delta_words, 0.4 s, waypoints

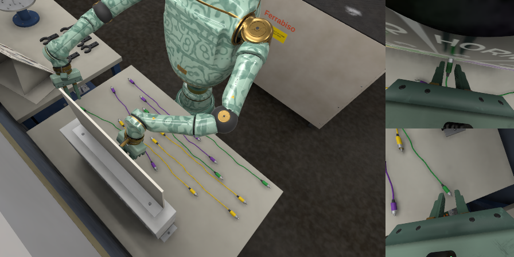R -455 905 641, 14 90 -41, -78 -15 -61, 25. L -183 893 350, -29 91 -30, -72 0 69, 25. Base. Camera 982, 8 87 49, 100 -9 0

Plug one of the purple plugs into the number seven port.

R right 0 L right 4 up 11 away 4 tipaway 0 B500500500
